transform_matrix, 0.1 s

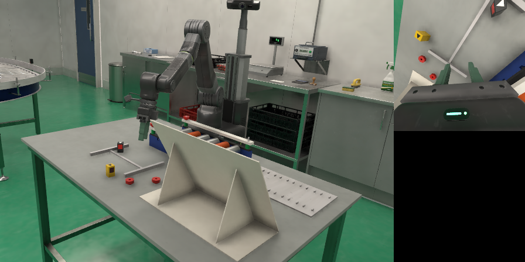R 655 180 114, 21 6 -98, -77 -60 -20, 43. Base. Camera 1420 1218 569, -68 -66 -31, -71 71 6
matrix: 0.600 -0.772 0.209 0.655 -0.796 -0.602 0.060 0.180 0.080 -0.203 -0.976 0.114; gripper: 0.043
base: 0.000 0.000 0.000

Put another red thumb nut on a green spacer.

matrix: 0.713 -0.661 0.234 0.674 -0.690 -0.721 0.069 0.196 0.123 -0.210 -0.970 0.109
